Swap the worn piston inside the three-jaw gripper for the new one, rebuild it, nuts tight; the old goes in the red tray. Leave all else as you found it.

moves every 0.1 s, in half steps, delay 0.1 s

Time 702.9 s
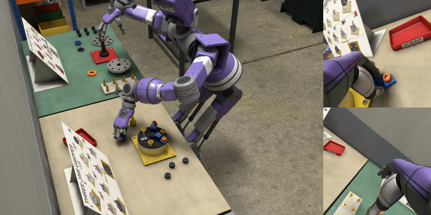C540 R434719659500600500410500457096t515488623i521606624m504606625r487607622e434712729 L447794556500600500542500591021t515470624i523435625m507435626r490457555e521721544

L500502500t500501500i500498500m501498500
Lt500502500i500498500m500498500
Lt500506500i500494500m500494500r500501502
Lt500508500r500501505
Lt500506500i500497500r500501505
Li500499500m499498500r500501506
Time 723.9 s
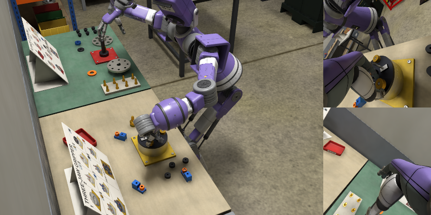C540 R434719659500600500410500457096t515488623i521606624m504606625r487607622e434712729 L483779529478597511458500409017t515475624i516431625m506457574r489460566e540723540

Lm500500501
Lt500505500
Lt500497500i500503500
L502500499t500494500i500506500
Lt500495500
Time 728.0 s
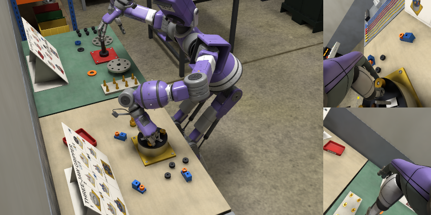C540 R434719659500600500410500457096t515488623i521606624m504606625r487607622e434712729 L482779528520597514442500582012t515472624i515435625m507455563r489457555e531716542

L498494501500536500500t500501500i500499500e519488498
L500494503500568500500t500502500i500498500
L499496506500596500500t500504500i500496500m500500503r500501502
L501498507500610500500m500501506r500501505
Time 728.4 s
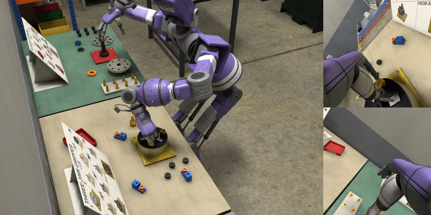C540 R434719659500600500410500457096t515488623i521606624m504606625r487607622e434712729 L482778528523597508467500594015t514474624i515433625m507455563r489457555e536715541

L502500506500612500500m500500507r500501506
L502500506501612502500m500500506r500501505
L502500503501612502500m500500505r500501505
L505500503501612502500m500501504r500501504
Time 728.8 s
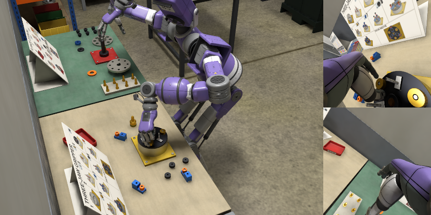C540 R434719659500600500410500457096t515488623i521606624m504606625r487607622e434712729 L482778529522597489544500590020t514477624i515429625m507456570r490458561e556719540

L507500502500612500500m500500502
L506500501501604502500m500500502
L504502499501600502500r500500501
L506502498503594500500
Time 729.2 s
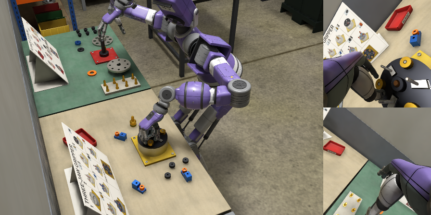C540 R434719659500600500410500457096t515488623i521606624m504606625r487607622e434712729 L482778529509597476595499532019t515476624i515429625m507457573r490459565e576727544

L506500498503590500500
L505500496503592500500
L505500496501594502500
L502500496501596502500
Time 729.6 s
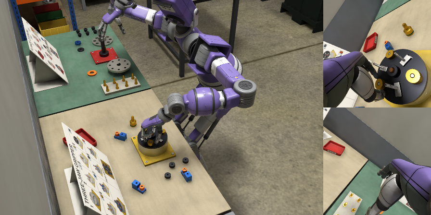C540 R434719659500600500410500457096t515488623i521606624m504606625r487607622e434712729 L483778529493597476595499468020t515477624i515429625m507457574r490459566e580729546

L502498496503602500500
Re502500499 L501498494502608499500e412464475
L501498494500614500500
L499500493500614500500
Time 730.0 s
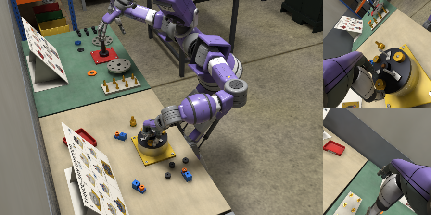C540 R434719659500600500410500457096t515488623i521606624m504606625r487607622e434712729 L483778529479597488550500414020t515478624i515429625m507457574r490459566e568725542

L499508496502616499500e371480492
L498510497500612497500e374484502
L499508498499578498500e411490504
Re502496503 L500504500498536497500
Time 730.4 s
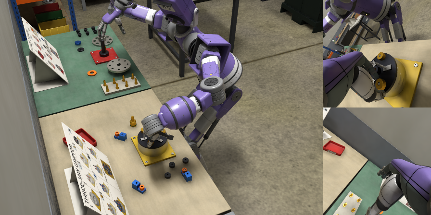C540 R434719659500600500410500457096t515488623i521606624m504606625r487607622e434712728 L483778528475597507473500404020t515478624i515429625m507457574r490459566e544720540

L502500499
hold
hold
hold
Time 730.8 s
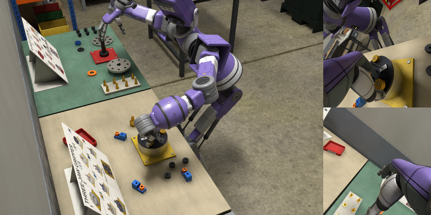C540 R434719659500600500410500457096t515488623i521606624m504606625r487607622e434711729 L483779529477597510458500409020t515478624i515429625m507457574r490459566e539719540

L500500500500498500500t500495500i500504500
L502500499500494500500i500505500
L502500499500492500500t500495500i500505500
L500500500500492500500t500496500i500505500
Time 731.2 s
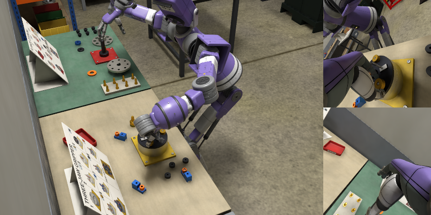C540 R434719659500600500410500457096t515488623i521606624m504606625r487607622e434712729 L483779528477597510459500409015t515474624i515432625m507457574r490459566e540719540

L500500500500488500500t500501500i500505500
L500500500500476500500t501497499i501504499
L501500502500444500500t502488497i502511497m500500498r500500498
L500500503500408500500t502480494i503519493m500500497r500500497
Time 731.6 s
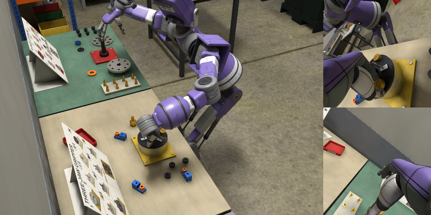C540 R434719659500600500410500457096t515488623i521606624m504606625r487607622e434712729 L483779528477597507469500405013t515474624i515434626m507457574r490459566e543719540

L501500504501388502500t502479493i503521492m500500497
L501500504501386502500i503522492m500500497r500500497
L498498504501388502500m500500497r500500497
L498500504500390500500t503480494i503521493m500500497
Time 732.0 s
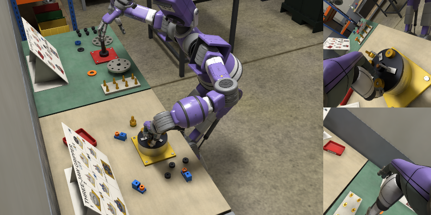C540 R434719659500600500410500457096t515488623i521606624m504606625r487607622e434712729 L483779529478597490538499408010t514471624i515435625m507456571r490459563e564723541

L497500502498398501500m500500497r500499497
L497500502500406503500
L498500501500410503500m500500497r500499497
L497500500500412500500
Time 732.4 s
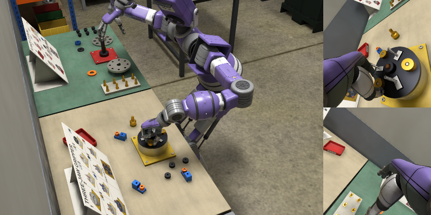C540 R434719659500600500410500457096t515488623i521606624m504606625r487607622e434712729 L483779529490597478591499458010t514471624i515435625m507456567r490458559e579728545

L497500500500412500500m500500497r500499498
L496500501498406501500
L497500500498404501500
L496500498497396500500i504522492m500499499r500499499
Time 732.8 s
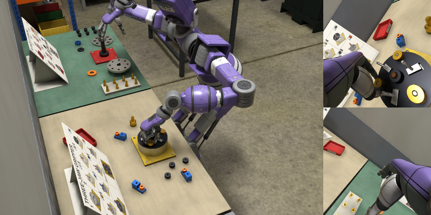C540 R434719659500600500410500457096t515488623i521606624m504606625r487607622e434712729 L482779529505597477598500518010t514471624i515435625m507456564r490457557e579728545

Re502500499 L496500498499390498500e405466473
L496500495499388498500
L498500494499386498500
L499500496499384498500e379466495
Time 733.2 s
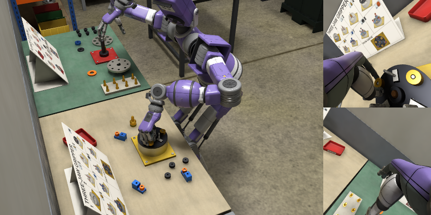C540 R434719659500600500410500457096t515488623i521606624m504606625r487607622e434711729 L482779529519597486559500581011t514471624i516435625m507455563r489456556e562723540

L499500496499384496500
L501500494499386496500e398482509
L502500496500386497500e411484514
L502500496500404497500e431476516
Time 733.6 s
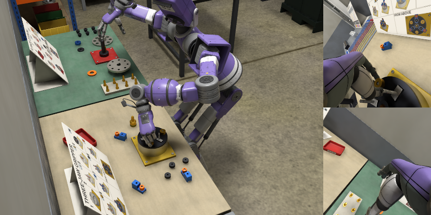C540 R434719659500600500410500457096t515488623i521606624m504606625r487607622e434712729 L482779528523597505481499598011t514471624i516436625m507455563r489456556e540718540

L502500499500448497500
L500500500499484498500t504480494i503521493
hold
hold
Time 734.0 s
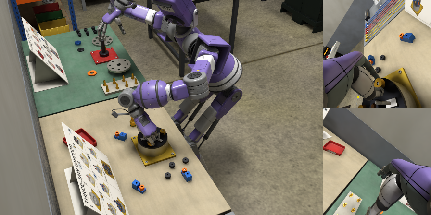C540 R434719659500600500410500457096t515488623i521606624m504606625r487607622e434712729 L482779528520597515441500581011t514471624i516436625m507455563r489456556e531715542

L500498500500504500500t502488497i501512497
L500498500500510500500t500499500i500501500
L500496500500518500500t499501500i500499500
L500494503500532500500t500501500i501499500
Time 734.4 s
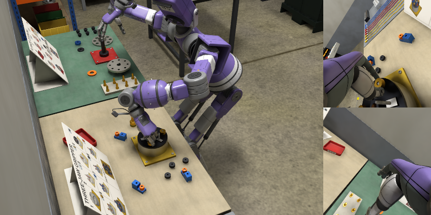C540 R434719659500600500410500457096t515488623i521606624m504606625r487607622e434712729 L482779528520597514444500583012t515472624i515435626m507455563r489456556e531715542

L500494503500564500500t500502500i501498500
L498496504500594500500t500502500e568496490
L499498506500610500500t500504500i500496500m500501504r500502503
L501498507500614500500i499497500m500501507r500501505
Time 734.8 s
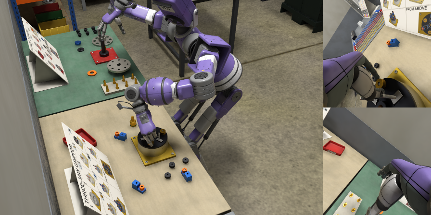C540 R434719659500600500410500457096t515488623i521606624m504606625r487607622e434712729 L482778528524597504483500598016t515474624i516432626m507455563r489456556e539714541

L502500506500614500500m499502507r500501505
L502500503501614502500m499500506r500501506
L505502503501612502500m499500504
L505500503501614502500m500500502r500501504
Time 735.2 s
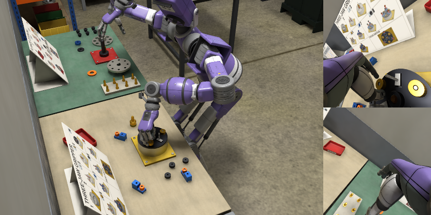C540 R434719659500600500410500457096t515488623i521606624m504606625r487607622e434712729 L482777529520597485559500581019t514477624i515429626m506457571r490458562e561720540

L504500502501608502500m500500502
L506500498501600502500
L506502498501594502500m500499501
L505500496501590502500
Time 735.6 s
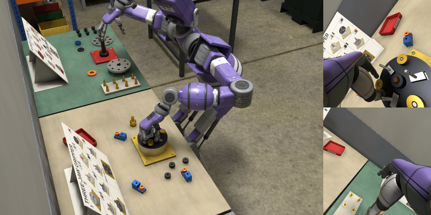C540 R434719659500600500410500457096t515488623i521606624m504606625r487607622e434712729 L482778529505597475598499518019t515477624i515429626m506457574r490459565e578728545

L505500496503586500500
L503500495503590500500
L505500496503594500500
L502500496501600502500
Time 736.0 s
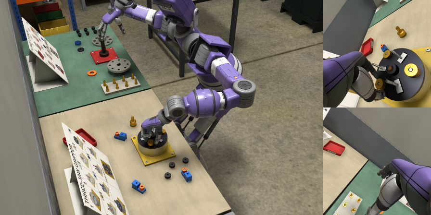C540 R434719659500600500410500457096t515488623i521606624m504606625r487607622e434712729 L483778529490597478589499455020t515477624i515429626m506456574r490459566e579728545

L502500496500606500500
L501500494500614500500e397470476
L499500496502614499500
Re501500502 L498504494502612499500e375476489
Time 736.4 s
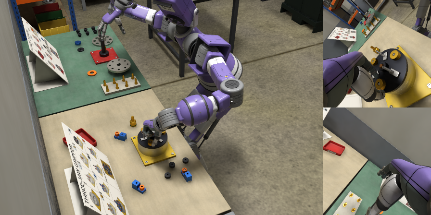C540 R434719659500600500410500457096t515488623i521606624m504606625r487607622e434711729 L483778528476597491535500406020t515477624i515429626m506456574r490459566e564724541

L499510496499614498500
L499506496499586498500
L500504500500544497500
L502502499
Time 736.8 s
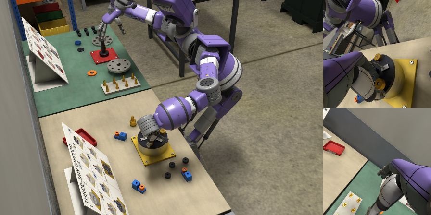C540 R433719659500600500410500457096t515488623i521606624m504606625r487607622e434711729 L483779528476597510463500407020t515477624i515429626m506456574r490459566e542721540

hold
hold
hold
L500500500499498498500t501496500i500505500
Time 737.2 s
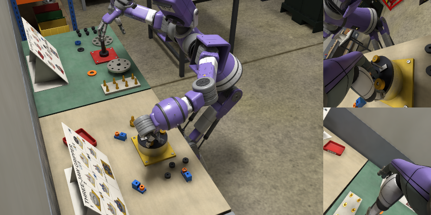C540 R434719659500600500410500457096t515488623i521606624m504606625r487607622e434711729 L483779528477597511458501409020t515477624i515429626m506456574r490459566e540721540

L500500500499494498500t501495500i500507500
L500500500498492501500t500495500i500507500
L500500500498492501500t500495500i500507499
L500500500500488500500t500496499i500507498
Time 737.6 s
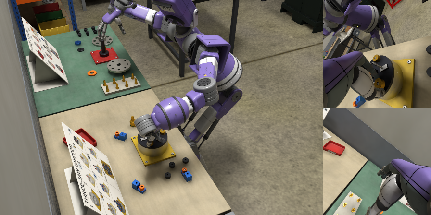C540 R434719659500600500410500457096t515488623i521606624m504606625r487607622e434711729 L483779528477597509461500408013t515473625i515434626m506456574r490459566e540721540

L500500500500476500500t501488497i502514496m500500498r500500498
L501500502500442500500t502481494i503521493m500500497r500500497e559500497
L502498503500410500500t503479493i504523492m500500497
L501498504501390502500t503479493i504524491m500500497r500500497
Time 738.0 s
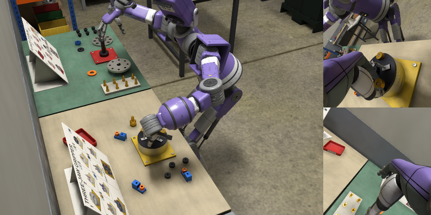C540 R434719659500600500410500457096t515488623i521606624m504606625r487607622e434711729 L483779528476597502490500401011t515472624i515435626m506456572r490459563e547721539

L501500504501386502500m500500497r500500497
L498498504501386502500m500500497
L498500504498390501500m500500497r500499497
L498500501498398501500e573526524
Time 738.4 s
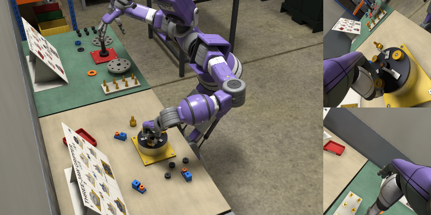C540 R434719659500600500410500457096t515488623i521606624m504606625r487607622e435711730 L483779529482597484563499423011t514471624i515436626m506456568r490459560e569725542

L498500501500404503500m500500497r500499497
L498500501501410502500
L497500502500410500500i504523492m500500497r500499498
L496500501500410500500
